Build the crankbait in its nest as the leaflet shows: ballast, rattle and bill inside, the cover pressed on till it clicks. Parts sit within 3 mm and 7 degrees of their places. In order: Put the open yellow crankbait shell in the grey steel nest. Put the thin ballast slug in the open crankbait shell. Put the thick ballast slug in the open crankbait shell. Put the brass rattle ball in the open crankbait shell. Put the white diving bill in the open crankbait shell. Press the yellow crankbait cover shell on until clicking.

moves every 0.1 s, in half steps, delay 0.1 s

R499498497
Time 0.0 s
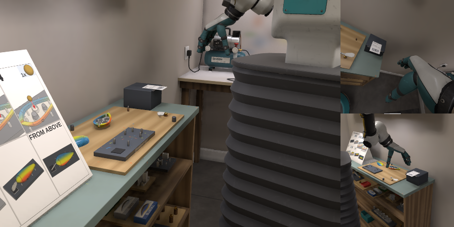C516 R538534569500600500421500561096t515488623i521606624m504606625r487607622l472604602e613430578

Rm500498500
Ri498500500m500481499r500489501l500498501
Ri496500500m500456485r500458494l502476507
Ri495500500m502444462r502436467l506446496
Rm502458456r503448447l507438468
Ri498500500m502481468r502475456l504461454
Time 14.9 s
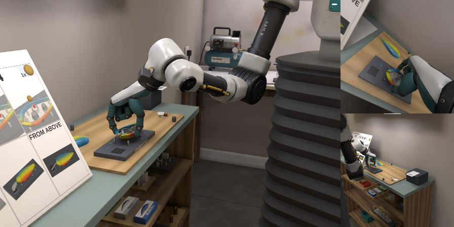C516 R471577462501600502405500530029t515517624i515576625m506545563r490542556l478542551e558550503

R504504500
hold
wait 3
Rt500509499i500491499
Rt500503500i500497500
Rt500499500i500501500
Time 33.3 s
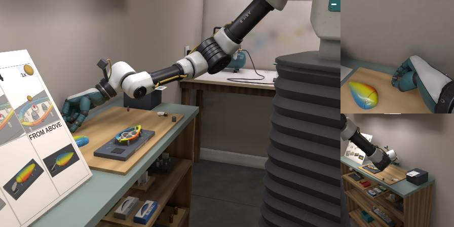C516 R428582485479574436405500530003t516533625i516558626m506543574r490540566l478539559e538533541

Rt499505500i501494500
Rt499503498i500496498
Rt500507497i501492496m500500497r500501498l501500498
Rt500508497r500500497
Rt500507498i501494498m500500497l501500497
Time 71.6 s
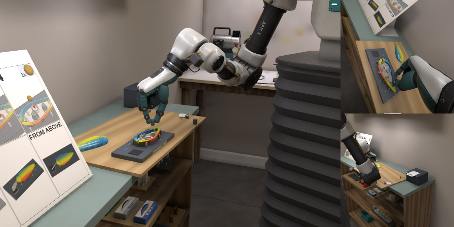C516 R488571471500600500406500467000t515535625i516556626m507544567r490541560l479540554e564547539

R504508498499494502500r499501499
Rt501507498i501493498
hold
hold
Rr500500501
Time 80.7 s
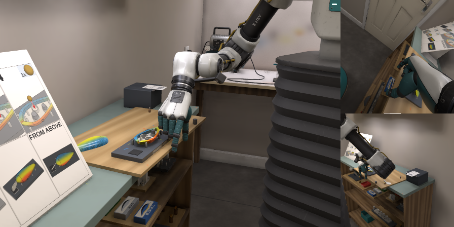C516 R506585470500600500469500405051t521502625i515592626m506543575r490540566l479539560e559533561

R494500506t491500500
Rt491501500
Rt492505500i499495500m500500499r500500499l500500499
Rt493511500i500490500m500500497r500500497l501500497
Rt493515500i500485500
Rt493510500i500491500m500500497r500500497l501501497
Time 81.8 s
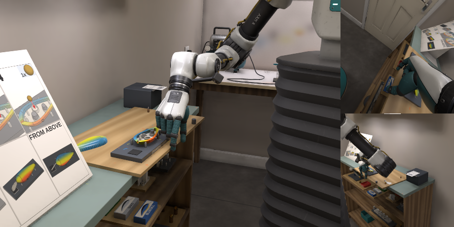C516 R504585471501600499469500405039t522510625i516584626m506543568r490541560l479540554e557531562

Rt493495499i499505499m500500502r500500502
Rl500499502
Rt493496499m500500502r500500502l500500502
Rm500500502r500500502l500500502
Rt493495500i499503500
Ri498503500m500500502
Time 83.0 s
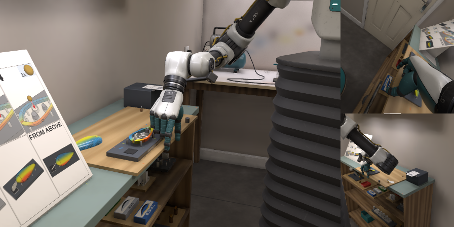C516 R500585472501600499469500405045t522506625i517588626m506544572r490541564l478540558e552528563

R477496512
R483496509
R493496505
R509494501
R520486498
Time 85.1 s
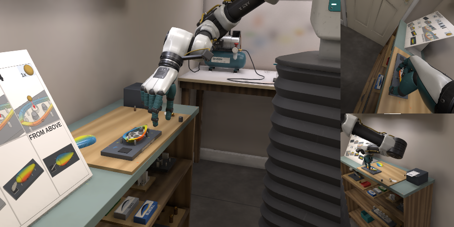C516 R492569473500600500442500418031t515515625i515578626m506544574r490540566l479539560e541513569

R476490534501560503500t500502499i500496499m500499500r500501500l500501500
R487494539499558502500i499504500m500500501
R499494541499558502500t500494500i499510501m500500501r500500501l500500501
R510498543502558501500
R521498544502558501500
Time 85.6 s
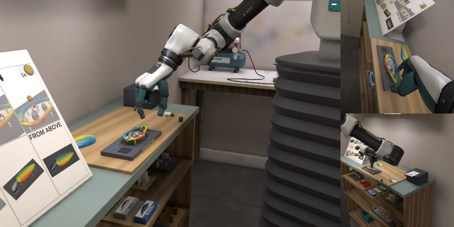C516 R487568481500600499410499456027t515518624i515576625m506543574r490541566l479539560e549523566

R528498544500556500500
R528498539500546500500
R523498532502536501500
R514498520503520499500
hold
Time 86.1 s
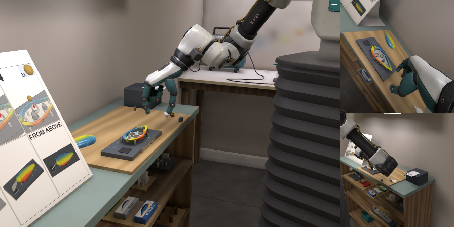C516 R492568489499600499400499495029t515517624i515577625m506543574r490541566l479539560e559532562

hold
R501498505500500500500
hold
R504498505
B496501497
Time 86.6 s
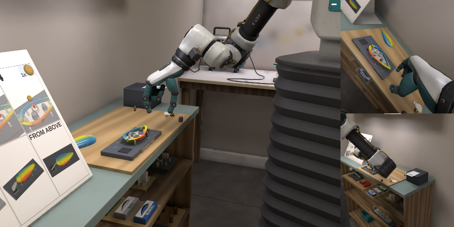C516 R493568489500600500400500496029t515517624i515577625m506543574r490541566l479539560e559532562

B484504489
B469509479
B458512472
B456512470
B464509475
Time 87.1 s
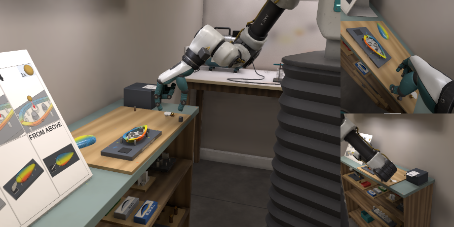C516 R503568502500600500400500502029t515517624i515577625m506543574r490541566l479539560e574532572

R491502499 B480505486
hold
hold
hold
R510494506
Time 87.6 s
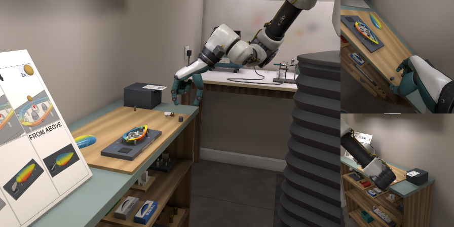C516 R511568512500600500400500507029t515517624i515577625m506543574r490541566l479539560e586532578

hold
hold
hold
hold
hold
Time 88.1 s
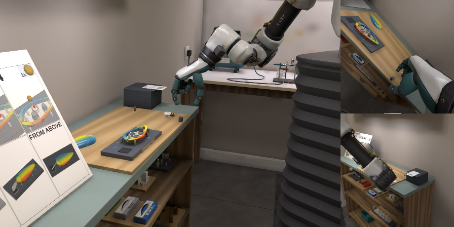C516 R513568513500600500400500506029t515517624i515577625m506543574r490541566l479539560e586532578

hold
R503498506500502500500
R499498513500508500500
R494500522500518500500
R489508531500526500500
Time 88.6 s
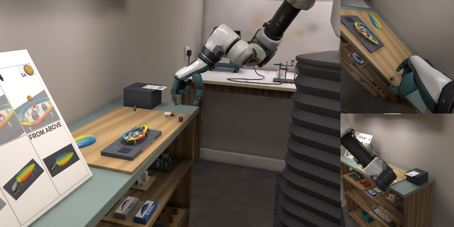C516 R512568514500600500400500510029t515517624i515577625m506543574r490541566l479539560e585531579

R487516531499532502500
R491524525501528503500
R496528514502522501500
R500520507
R502508504500504500500
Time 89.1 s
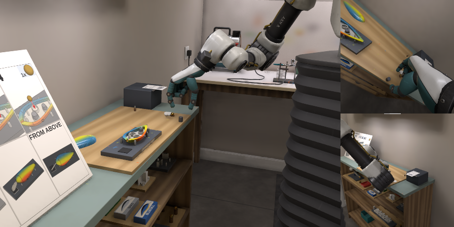C516 R509573519500600500405500532029t515517624i515577625m506543574r490541566l479539560e588537573

hold
hold
hold
hold
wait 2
R502496504
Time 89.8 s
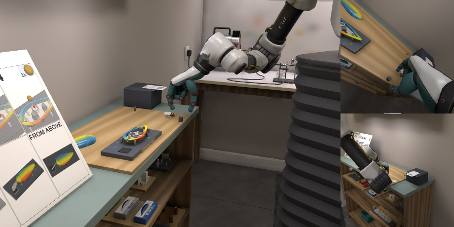C516 R509574519500600500405500532029t515517624i515577625m506543574r490541566l479539560e588537573

R501496505
hold
hold
hold
R500514496t500511500i500489500
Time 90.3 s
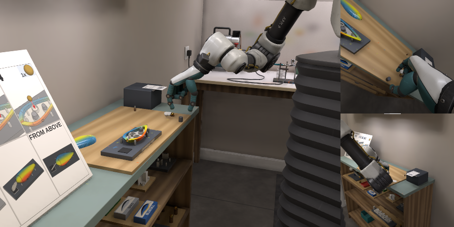C516 R509574519500600500405500532029t515517624i515577625m506543574r490541566l479539560e588536574

R499528490t500510499i500491499m500500499r500500499l500500499
R501534491t500503500i500497500m500500501r499500500l501500500
R502530497t500502500i500496500m500500501
R503518502t500501501i500498501m500500501r500500501
Ri500496500
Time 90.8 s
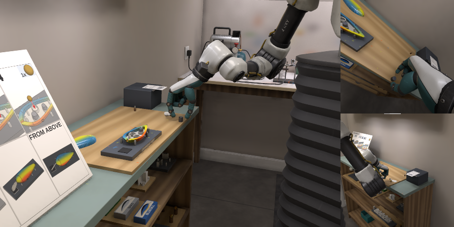C516 R509580517500600500405500532016t515525624i515568625m506543575r490540566l479539560e592542567

Rt500503500
Rt501513497i502485496m500500498r500500498l500500499
Rt500501500i500499500m500500499r500499500l499500500
Rt500509498i501491498m500500498r500500498l500500499
Rt499495502i498508502m500500501r500500501l500500501
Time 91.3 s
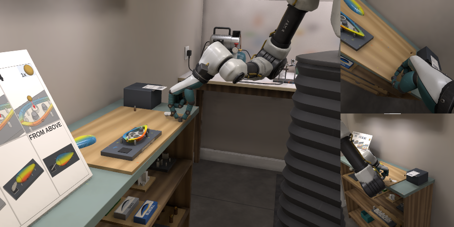C516 R509581517500600500405500532006t516531623i516560624m506543573r490540566l479539559e592542567

Rt499496501i499505501
Ri499507501
Rt500498500i500502500
Rt500506500i500496500
Ri500496500
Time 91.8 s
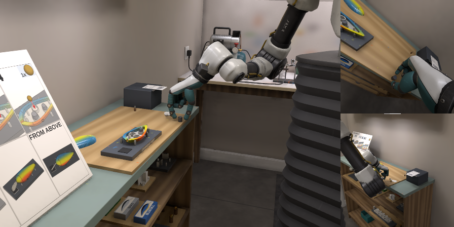C516 R509580517500600500405500532011t515529624i515565625m506543574r490540566l479539560e592542567

Ri500496500
Rt500505500i500495500
Rt500504500
Rt500503500
Rt501504498i501496498m500500499r500500499l500500499
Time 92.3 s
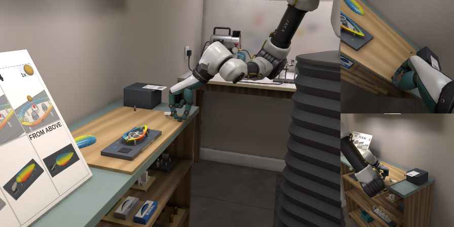C516 R509580517500600500405500532003t515534625i515561626m506543574r490540566l479539560e592542567

Rt501507497i501493497m500500497r500500497l501500497
hold
Rt501508498i501493498m500500497r500500497
Rm500500497r500500497l501500497
R503494502m500500497
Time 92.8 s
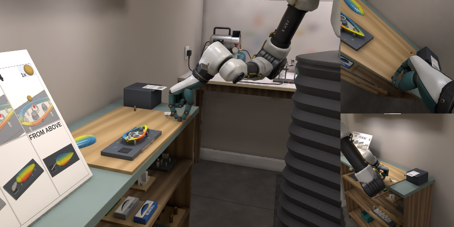C516 R509581517500600500405500532002t515535624i516560625m506544571r490540563l479539557e592542567

R501476498m500500497r500500497
R495456493502502501500i501492498m500500497r500500497l500501498
R480440466501504503500
R467440437500508500500m500500497r499501498
R455456414500510500500l500501499
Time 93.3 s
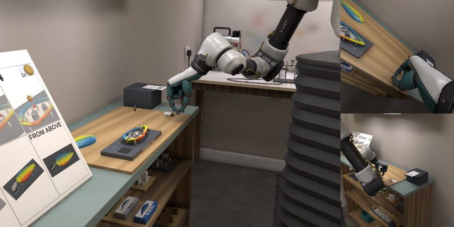C516 R505571511499600500406499535002t515535624i516560625m507544566r490540559l479540553e587546557

R448474401500512500500
R449488397500514500500
R447492396500514500500t500508498m500501499r500502499
R449496397500512500500
R448500398499512502500
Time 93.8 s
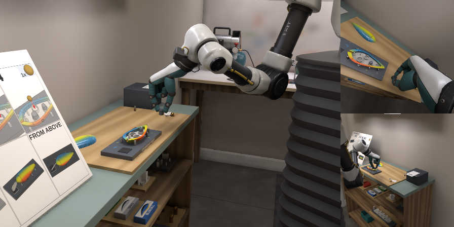C516 R493567488500600500410500544002t515535624i516560625m507544565r490542558l479541553e580550522

R445504399499514502500
R446510405499514502500
R460520426499510502500
R474528453499506502500
R490522481
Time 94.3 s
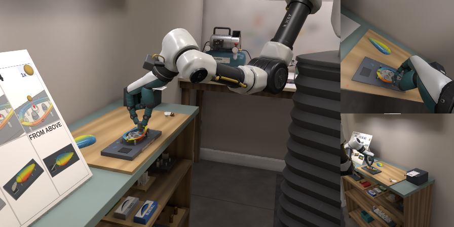C516 R480571464500600500415500553002t515535624i516560625m507545564r490542557l479541553e570540495

hold
hold
hold
hold
R503508499
R502514497502502501500
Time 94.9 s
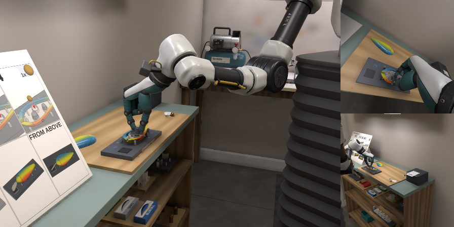C516 R479573464500600499415500553002t515535624i516560625m507545564r490542557l479541553e570540494

R504512498
hold
hold
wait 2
Rt501504499i501496499
Rt501500500i500499500
